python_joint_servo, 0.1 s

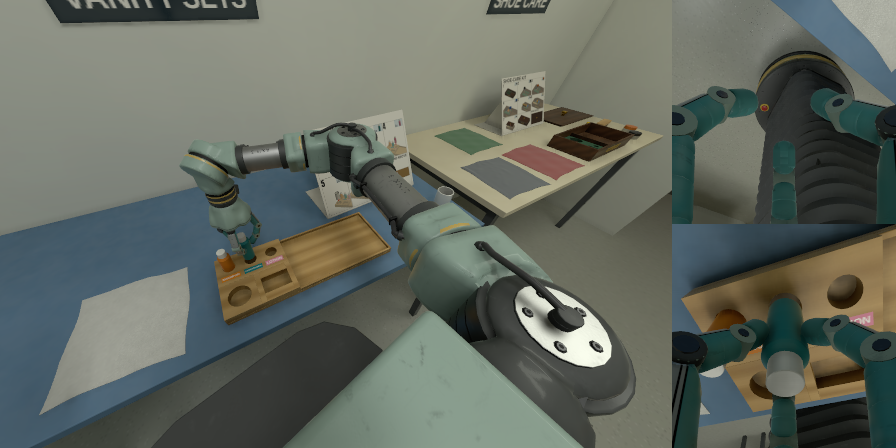R joints 91 22 -94 84 -122 105 -4, 551 -92 98, 0 0 -100, -83 -55 0, 26, tips 0 -20 146, 19 11 146, -18 10 147. L joints 107 65 -92 128 -116 119 -9, 365 302 198, 0 0 -100, 83 -55 0, 43, tips 0 30 147, 25 -15 147, -26 -15 147. Torso joints 322. Base. Camera 91 -49 560, 56 -44 -70, -61 -79 0
right.servo_j([1.593, 0.382, -1.638, 1.471, -2.122, 1.827, -0.072])
right.gripper.move(0.026)
right.move_thumb(0.000, -0.020, 0.146)
right.move_index(0.019, 0.011, 0.146)
right.move_middle(-0.018, 0.010, 0.147)
left.servo_j([1.874, 1.133, -1.606, 2.242, -2.025, 2.071, -0.166])
left.gripper.move(0.043)
left.move_thumb(0.000, 0.030, 0.147)
left.move_index(0.025, -0.015, 0.147)
left.move_middle(-0.026, -0.015, 0.147)
torso.move(0.322)
base.move(0.000, 0.000, 0.000)

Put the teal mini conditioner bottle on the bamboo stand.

right.servo_j([1.587, 0.383, -1.639, 1.474, -2.125, 1.822, -0.067])
right.gripper.move(0.011)
right.move_thumb(0.000, -0.005, 0.139)
right.move_index(0.002, 0.000, 0.136)
right.move_middle(0.000, -0.003, 0.136)
left.gripper.move(0.044)
left.move_index(0.026, -0.015, 0.147)
